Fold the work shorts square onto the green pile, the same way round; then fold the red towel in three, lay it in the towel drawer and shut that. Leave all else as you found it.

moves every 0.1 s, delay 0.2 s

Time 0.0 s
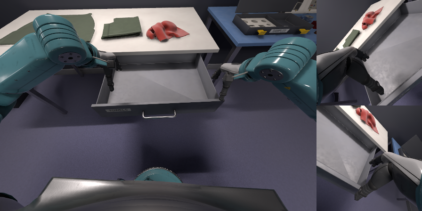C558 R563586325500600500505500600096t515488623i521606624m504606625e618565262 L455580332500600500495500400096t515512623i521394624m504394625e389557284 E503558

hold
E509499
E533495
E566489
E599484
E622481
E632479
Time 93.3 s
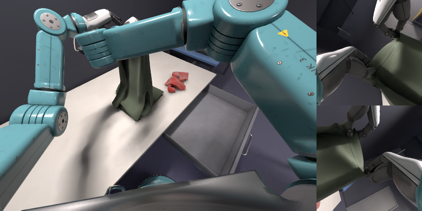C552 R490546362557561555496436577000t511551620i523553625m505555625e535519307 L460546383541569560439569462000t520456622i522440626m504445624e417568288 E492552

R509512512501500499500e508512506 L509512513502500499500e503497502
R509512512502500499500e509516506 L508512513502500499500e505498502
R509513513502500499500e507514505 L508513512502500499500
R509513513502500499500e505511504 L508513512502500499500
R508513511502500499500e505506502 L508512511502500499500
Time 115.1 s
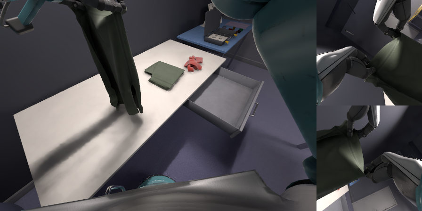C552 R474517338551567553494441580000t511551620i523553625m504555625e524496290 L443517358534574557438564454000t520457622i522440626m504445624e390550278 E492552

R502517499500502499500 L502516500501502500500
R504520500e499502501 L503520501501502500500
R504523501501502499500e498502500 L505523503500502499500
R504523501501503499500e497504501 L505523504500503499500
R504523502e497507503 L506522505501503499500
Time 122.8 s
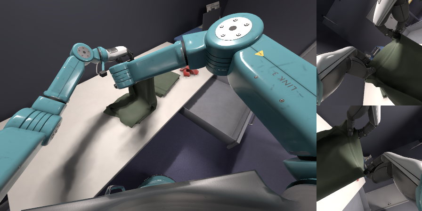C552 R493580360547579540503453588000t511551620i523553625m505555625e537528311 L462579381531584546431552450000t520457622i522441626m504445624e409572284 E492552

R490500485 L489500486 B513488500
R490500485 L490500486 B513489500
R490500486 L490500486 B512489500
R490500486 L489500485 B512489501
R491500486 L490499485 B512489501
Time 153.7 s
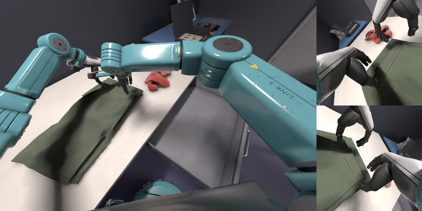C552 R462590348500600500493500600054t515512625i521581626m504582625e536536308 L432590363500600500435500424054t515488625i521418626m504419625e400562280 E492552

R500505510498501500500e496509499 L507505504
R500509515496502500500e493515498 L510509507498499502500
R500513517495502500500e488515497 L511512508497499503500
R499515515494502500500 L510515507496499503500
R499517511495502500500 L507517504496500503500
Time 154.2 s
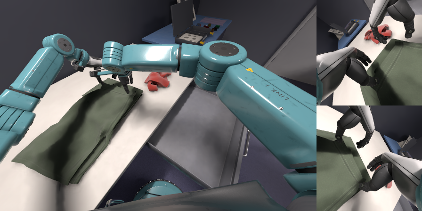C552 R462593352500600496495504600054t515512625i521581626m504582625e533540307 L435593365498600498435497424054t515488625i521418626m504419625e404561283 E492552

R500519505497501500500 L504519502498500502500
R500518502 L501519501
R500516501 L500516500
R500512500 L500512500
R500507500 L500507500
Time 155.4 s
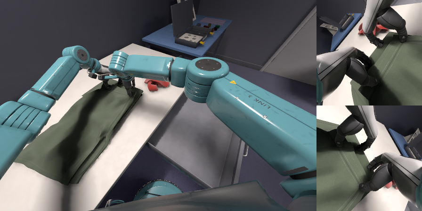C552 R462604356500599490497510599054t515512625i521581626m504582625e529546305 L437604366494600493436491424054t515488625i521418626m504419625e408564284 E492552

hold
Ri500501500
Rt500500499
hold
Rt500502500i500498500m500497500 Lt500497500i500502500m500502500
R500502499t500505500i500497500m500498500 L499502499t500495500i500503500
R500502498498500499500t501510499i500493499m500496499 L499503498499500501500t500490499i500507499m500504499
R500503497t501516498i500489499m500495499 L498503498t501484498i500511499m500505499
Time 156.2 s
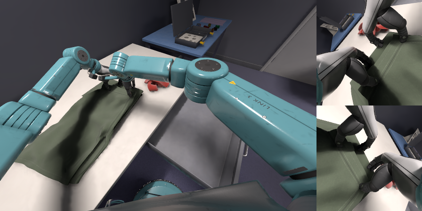C552 R462605356500600490497510599053t515513624i521581625m504580625e529546305 L437605367495600494436492424053t515487625i521419626m504420625e408564284 E492552

R500502497498500500500t501515498i499489499m500494499 L498502498499500501500t501484498i500511499m500506499
R500502497t501515497i499489498m500493499 L498502498499500501500t501484497i500511498m500507499
R501502497498500500500t500508499i500493499 L499502499t501490498i500506499m500506499
Rt500507499i500494499m500494500 L499502499499500501500i500504500m500505500
R500501499498500500500t500507499i500495500m500495500 L498502499t499508502i500496502m500500502
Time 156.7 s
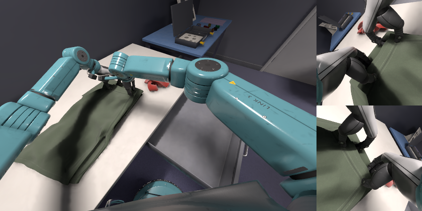C552 R462605355500599488497512599024t516530622i520567624m504572624e529547305 L436605365493599492436490424026t516472623i521434624m504428624e408564284 E492552

R500501498498500500500m500496500 L498502499498500501500t500503501i500497501m500498501
R500501498498500500500i500496500m500496500 L498502498t500495500i500502500m500501500
R501501498t500503500 L498502498t501486497i500508498m500504499
R500501498t500503500m500497500 L498502498499500501500t501484496i500510498m500506499
R500501497t500504500i500497500m500497500 L498502498t501485496i500509498m500506499
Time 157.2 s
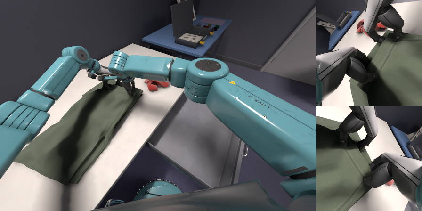C552 R462605353500599485497515599013t516535622i521561624m504565624e529546305 L435605364492599490436487424023t515471623i521434625m504430625e408564284 E492552

R500501497t500505499i500496499m500497500 L498502498i500507498m500505499
R501502497t500507498i500493498m500496499 L497502498t501491497i499506498m500504499
R501502497t500508497i500492498m500496499 L497502498t501491497i499507498m500503499
R501502497t501509497i500491498m500496499 L497502498
R500502497t501509497m500496499 L497502498t501491497i500508498m500503500
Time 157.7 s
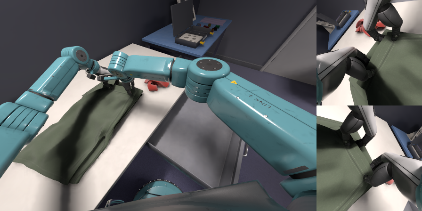C552 R462605352500599485497515599005t516540621i521559624m504561624e530546306 L435605363491599490436487425005t516460621i521441623m504438623e407564283 E492552

R500502497t501509497i499490497 L496502498
R500502496m500497499 L496502498i500509497m500503500
Rt501509497m500496500 Lt501491497i499510497m500503499
Ri499489496m500496499 Lt501490497
Rt501510497
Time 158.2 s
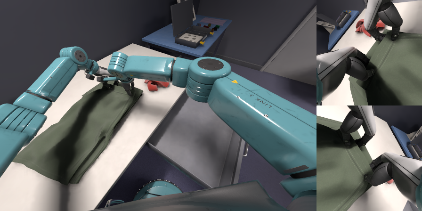C552 R462605351500599485497515599002t516542621i521559625m504559623e531546306 L434605362491599490436487425003t516459621i521441624m504440624e406565282 E492552

Ri499488496 Li500511496m500503499
Rt501510496m500496499 Lt502490496
Rt501510496 Lm500504499
Rt501511496
Ri499487496 L497503499t501489496
Rm501495498
Li498512497
Rt501512495i500486495
Rm500495498 Li499512496
L496503500499499501500t501488496i499513496m501504499
Lt501487495
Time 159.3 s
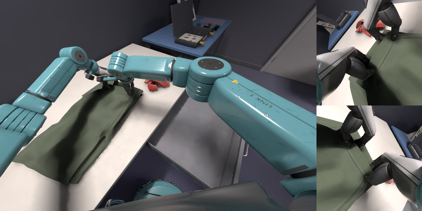C552 R462604351500599485497515599001t516542622i521559625m505557624e531546306 L434605362492599490436487425003t516459622i521441625m504441624e406565282 E492552

hold
Li499513495m500505498
hold
R501502499501499499500 L497501500501500500500
R502499499503499499500 L497499501502500499500
R502496500505499500500 L498495502504499497500
R503493502507500500500 L499492504505498496500
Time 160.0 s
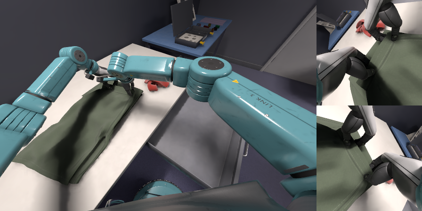C552 R462604351500599487496513599001t516542622i522559625m504557624e532546306 L434604362492599491436488424002t515459623i521442625m504442624e405565282 E492552

R505491503508500500500 L500490505506499495500
R505489504508499500500 L501490506506499495500t502486495
R505490505508500499500e506497502 L502489507507500496500
R505490505509501497500e502500501 L502489508508501496500
R505491506509502496500e499501500 L502489509509501496500i500514495
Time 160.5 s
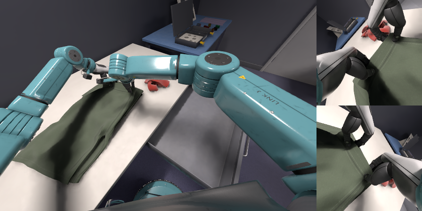C552 R463600353500600501495499600000t517542622i522558625m504557624e535543308 L436600365500600500436501423002t516459623i521442625m504442624e403566280 E492552

R505491507508502496500e497500500 L503491510509501496500
R506491507508502496500e497498500 L504491510509502496500
R506491507508502496500e498497499 L505491511509502496500t501486494
R506491508509502496500e498498499 L504490512509502496500
R507492509509503495500e497500499 L504490512508502496500
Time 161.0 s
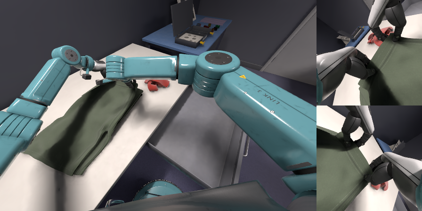C552 R466595357507599515498485599000t517542622i522558625m504557624e535543307 L439595370508599515434517426001t517459623i522442626m504443624e403568279 E492552

R507493509508503495500e497502499 L505491512508502496500
R507492510508502496500e498502500 L505491512509501496500
R506490509509502496500e499500499 L505490512509501496500
R507490509509502496500 L505490512509501496500
R507490510508502496500 L505489512509501496500
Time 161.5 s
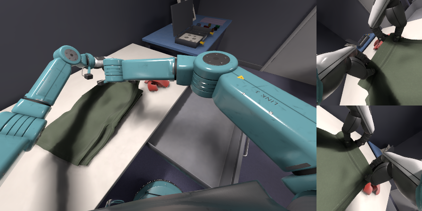C552 R469590362515594529500471596000t517542622i522558625m504557624e533543307 L442590376516595528434531432001t517458623i522442626m504442624e405569280 E492552

R507490510508501496500 L505489512509501496500
R507489510508501495500 L505488512508500496500
R507489510508501495500 L505489512508500496500
R508489511508501495500 L505488513508500496500
R508489511508500496500 L505488513508500496500
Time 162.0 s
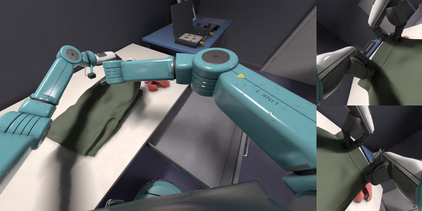C552 R473585368523588542499458591000t517543622i522558625m504557624e533541307 L446585382523588541435545439001t517458623i522441626m504442624e408570281 E492552

R508488512508500496500e502500501 L505487513509500496500
R508488512508501496500e502504501 L505487513509500496500
R508488512508501496500e501503501 L505488512508500496500
R508488512508501495500e502499500 L505487512508500496500
R508487511508501495500 L505486512508500496500
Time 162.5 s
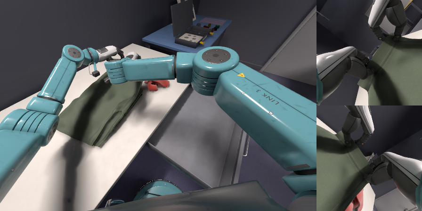C552 R476579374529580553496446584000t517543622i522558625m504557624e533541307 L450579389529580552439558446001t517458622i522441626m504442624e413569284 E492552

R507487510507500496500 L505487512508500496500
R507487511507500496500 L505487513508499496500
R508488512507500496500 L505487512508499496500
R507488511508500496500 L505487512508499496500
R507487511508500496500 L505486512508500496500
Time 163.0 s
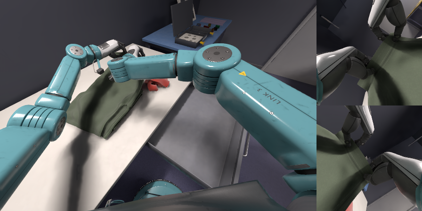C552 R480572380535570562492436577000t517543622i522558625m504556624e534539307 L453573395535570562443568454001t517458622i522441626m504442624e419568286 E492552

R507487510507501496500 L505486511507500496500
R507488509506501497500 L504488509506499497500
R505491507505500497500 L503491508505499497500
R504493506504500498500 L501492506504499498500
L501495504
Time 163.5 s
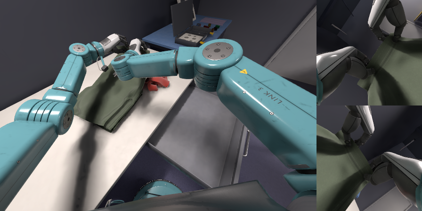C552 R483567385539561569488429569000t517543622i522558625m504556624e534537307 L456567400539561569447576462001t517458622i522441626m504442624e424564289 E492552

R502497501
L499499501501500500500
hold
hold
L498499500
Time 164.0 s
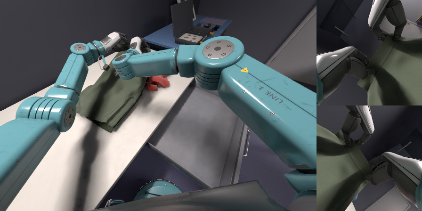C552 R483565386539559570488428568000t517543622i522558625m504556624e534537307 L457566401539559570448578464001t517458622i522441626m504442624e425563290 E492552

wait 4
R501497500 L499496501
R501493501 L499493502
R501489501501500500500 L499489502
R502487501 L499486502501500499500
R502485501501500499500 L499484502
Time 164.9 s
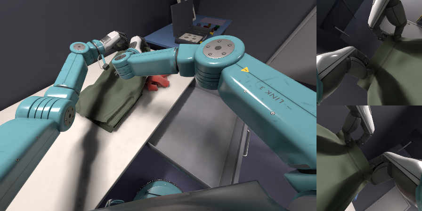C552 R483564386539559571488427568000t517543622i522558625m504556624e534535307 L457564401539559570448578464001t517458622i522441626m504442624e425562290 E492552

R502483502 L499483502
R502482502 L499482502501499500500
R503482501 L500482501
R503482501501500500500 L500483501
R502483501 L499482502501500499500
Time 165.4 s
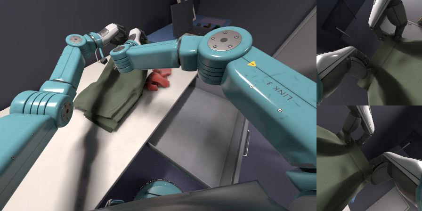C552 R484556387539558571487427567000t517543622i522558625m504556624e535531307 L457556402540558571449578465001t517458622i522441626m504442624e425559291 E492552

R502483501501501499500e503496500 L499482502
R503483501501501499500e502498501 L500482501
R504484501 L500483500
R503484500501500500500 L500484500501499500500
R502487499 L500487500
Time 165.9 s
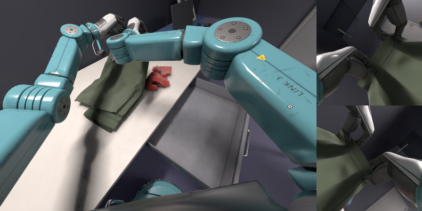C552 R484548387540557572486426566000t517543622i522558625m504556624e536528307 L458548402540557571449579466001t517458622i522441626m504442624e425554292 E492552

R502490500 L499490501501500500500
L499494501
L499497500
hold
hold
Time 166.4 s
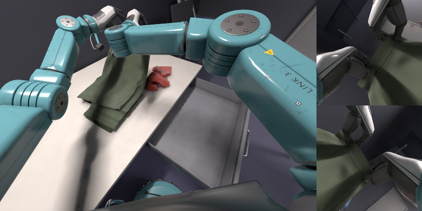C552 R485543387540556572486426566000t517543622i522558625m504556624e536526307 L458543402540556572449579466001t517458622i522441626m504442624e425552293 E492552

hold
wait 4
R501501498 L498502498499499500500
R500504495498500501500 L496504495498499501500
R498507492496500502500 L495508492497499502500
R497509491495499503500 L494509491496499502500e484510493
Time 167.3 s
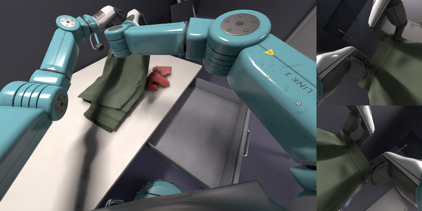C552 R484544386539557572486426566000t517543622i522558625m504556624e537526307 L458544401540558571449579465001t517458622i522441626m504442624e424554292 E492552

R497512490495499503500 L494512490494499503500e483509492
R498514490495499503500 L494513489494498503500
R498515491495499503500 L494515489495498503500
R498515492495499502500 L494515490496498502500
R498514492495499502500 L494515491496498502500
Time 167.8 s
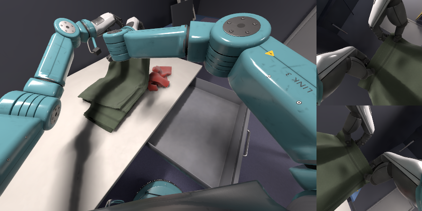C552 R482551382535565567488432572000t517543622i522558625m504556624e538527308 L456550396535565567446573457001t517458622i522441626m504442624e417560289 E492552

R498514493496499502500 L495514492496498502500
R499511495497499502500 L496512494496499502500
R500509496497499501500 L497509496497499501500
L497505497
hold
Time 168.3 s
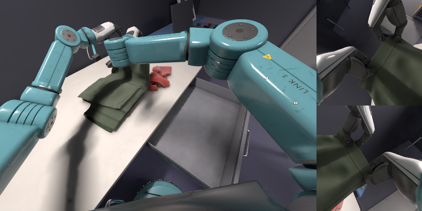C552 R481557378531570564489436576000t517543622i522558625m504556624e539530308 L454557392532571563445568451001t517458622i522441626m504442624e413564286 E492552

R501500500 L498500500
hold
hold
B499501500
B493504500
B482512500
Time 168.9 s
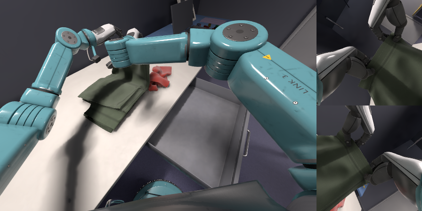C552 R481558378531571563489437577000t517543622i522558625m504556624e539530308 L454558392531571563445568451001t517458622i522441626m504442624e412565285 E492552

B470521500
B460527500
B455530500
B454531499
B459528499
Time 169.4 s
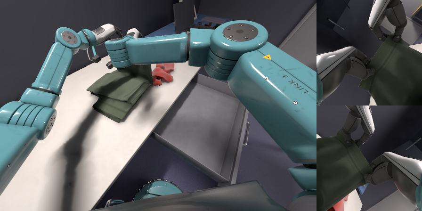C552 R481558378531571563489437577000t517543622i522558625m504556624e539530308 L454558392532571563445568451001t517458622i522441626m504442624e413565285 E492552

B468521500
B481513500
hold
hold
hold
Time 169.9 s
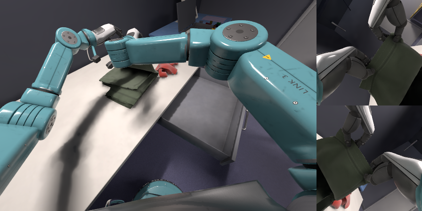C552 R481558378531571563488437576000t517543622i522558625m504556624e540530309 L454558392532571563445568451001t517458622i522441626m504442624e413565286 E492552

hold
hold
hold
hold
R500500500 L500500500500500500500
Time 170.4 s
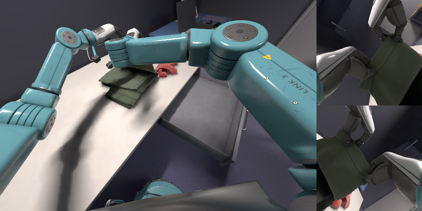C552 R481558378531571563489437577000t517543622i522558625m504556624e539530308 L454558392532571563445568451001t517458622i522441626m504442624e413565285 E492552

hold
hold
hold
hold
hold
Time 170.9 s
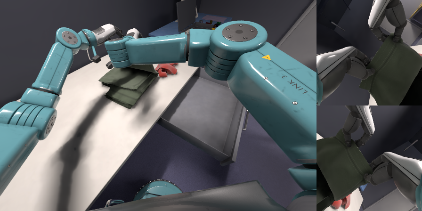C552 R481558378531571563489437577000t517543622i522558625m504556624e539530308 L454558392532571563445568451001t517458622i522441626m504442624e413565285 E492552

hold
hold
R499502497 L498502497
R498505494499500501500 L497505495499500501500
R496509491498500501500 L495509492498500501500
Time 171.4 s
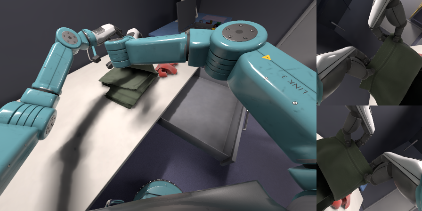C552 R481558378531571563489437577000t517543622i522558625m504556624e539530308 L454558391532571563445568451001t517458622i522441626m504442624e412565285 E492552

R495511490497500501500 L494511490497500501500
R494513488497500501500 L493513488497500501500
R494514487497500501500 L492514487497500502500
R494515486497500501500 L492516486497500502500
R494515486497500502500 L492516487497500502500
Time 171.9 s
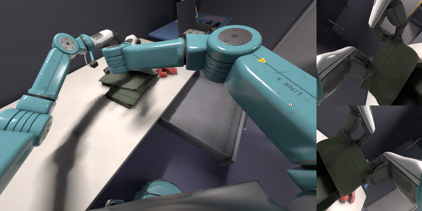C552 R478564373530574560490440579000t517543622i522558625m504556624e538532308 L451564386530574560444565448001t517458622i522441626m504442624e408569281 E492552

R494515487497500502500 L492516487497500501500
R495515487497500501500 L492516487497500501500
R495515487497500501500 L492515487497499502500
R494516487497500502500 L492516488497499502500
R494516487496500502500 L492516488496500502500
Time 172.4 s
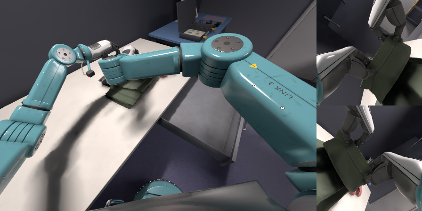C552 R475572366527578557491444582000t517543622i522558625m504556624e536536308 L447572379528578557442561445001t517458622i522441626m504443624e403574275 E492552

R495516487496500501500 L493516488496500502500
R495515487496500501500 L493516488496500502500
R495516487496500502500 L493516488496500502500
R495516487496500502500 L492516488496500502500
R495517487496500502500 L493517488496500502500
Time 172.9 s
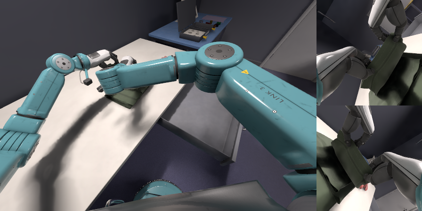C552 R471580359524582552493449585000t517543622i522558625m504556624e534540307 L444580373525582552441555441001t517458622i522441626m504443624e398577270 E492552

R495517488496500501500 L493517488496500502500
R495517488496500501500e496513498 L493517488496500502500
R495517488496501502500 L493517488496500502500
R495517488497501502500 L493517488496500502500
R495517488497500501500 L493517489497500501500
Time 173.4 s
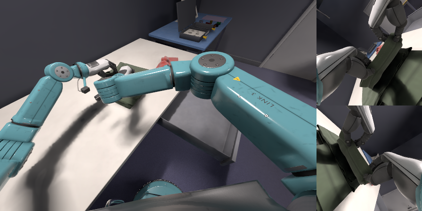C552 R468589353522586546494454589000t517543622i522558625m504556624e532545306 L441589366522586546439549438001t517458622i522441626m504443624e395579265 E492552

R495517488497500501500 L494518489497500501500
R495516489497500501500 L494517490
R496515490498500501500 L494515491498500502500
R497513492 L495512493498500501500
R498510494498500500500 L496510494498500501500m500504499
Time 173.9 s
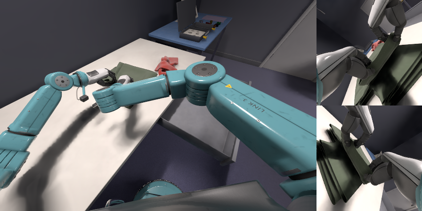C552 R466596348520588542496458590000t517542622i522558625m504556624e529549305 L438596361521588543438546436001t517458622i522441626m504443624e393582261 E492552

R499505496
hold
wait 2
L499501500t500487495
R501502499499500501500 L499502500t500488495i498513495
Rt500508498i499490497m500498500 L499502500499500501500t500492497i498510496m500502499
